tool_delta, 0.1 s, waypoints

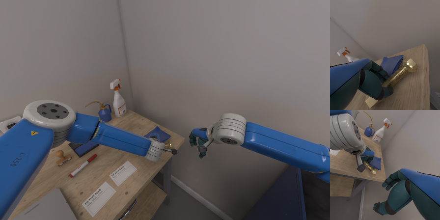R 136 438 364, -1 100 -1, -31 0 95, 50, tips 15 15 124, 21 79 125, 4 79 125. L -51 557 478, -2 97 25, 18 25 -95, 18, tips 15 -31 124, 24 -63 126, 6 -64 125. Base. Head -3 33. Camera 630, 0 55 84, 100 0 0

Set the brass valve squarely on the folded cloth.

R500500500500500500501t500500500i500500500m500500500 L500499499500499500485t504467486i497522492m499518492 B500500500 E501500
